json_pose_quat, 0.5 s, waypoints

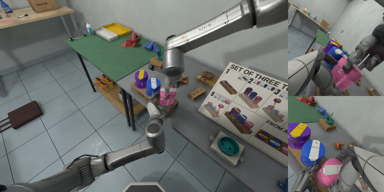R 581 -134 135, -13 7 -99, 85 -51 -15, 75, tips 11 5 134, 26 97 135, 7 97 136, -11 47 60. L 567 -114 82, 67 -68 -29, -72 -70 0, 85, tips 10 0 134, 26 -102 136, 7 -101 136, -11 -43 71. Base. Camera 134 -2 607, 66 0 -75, 0 -100 0
{"right": {"position": [0.581, -0.134, 0.135], "rotation": [0.063, -0.867, -0.493, 0.041], "gripper": 0.075, "thumb": [0.011, 0.005, 0.134], "index": [0.026, 0.097, 0.135], "middle": [0.007, 0.097, 0.136], "ring": [-0.011, 0.047, 0.060]}, "left": {"position": [0.567, -0.114, 0.082], "rotation": [0.230, 0.741, -0.313, 0.548], "gripper": 0.085, "thumb": [0.010, 0.000, 0.134], "index": [0.026, -0.102, 0.136], "middle": [0.007, -0.101, 0.136], "ring": [-0.011, -0.043, 0.071]}, "base": [0.000, 0.000, 0.000]}

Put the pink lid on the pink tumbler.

{"right": {"position": [0.582, -0.132, 0.128], "rotation": [0.005, -0.869, -0.495, 0.007], "gripper": 0.061, "thumb": [0.011, 0.030, 0.132], "index": [0.024, 0.083, 0.135], "middle": [0.007, 0.084, 0.135], "ring": [-0.011, 0.046, 0.060]}, "left": {"position": [0.581, -0.127, 0.076], "rotation": [0.231, 0.741, -0.313, 0.547], "index": [0.026, -0.102, 0.135], "middle": [0.007, -0.102, 0.135]}}
